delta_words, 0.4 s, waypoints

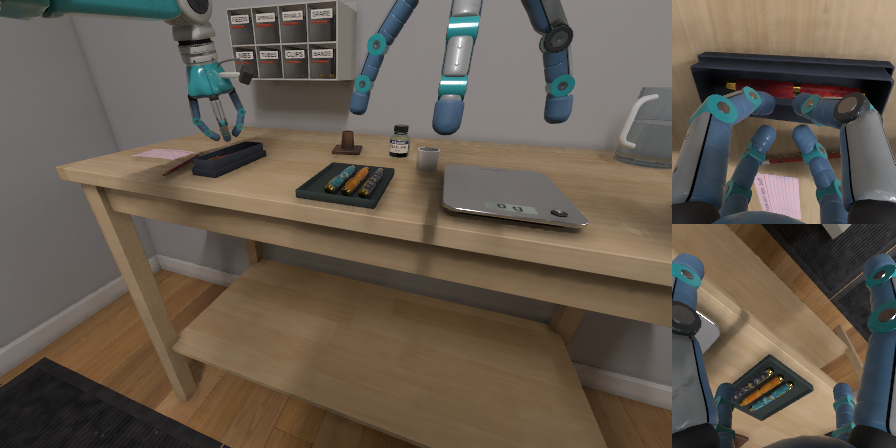R 89 20 239, 0 100 0, -94 0 34, 126, tips 0 -73 123, 72 0 123, 0 72 123, -72 0 123. L -227 105 595, 8 98 19, 42 14 -90, 23, tips 0 18 123, 18 0 123, 0 -18 123, -18 0 123. Head 20 28. Camera 175, 0 47 88, 100 0 0

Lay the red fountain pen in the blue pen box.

R right 0 tipaway 0 L up 11 near 1 tipaway 0 open 1t500502500i502500500m500498500r498500500 E499500
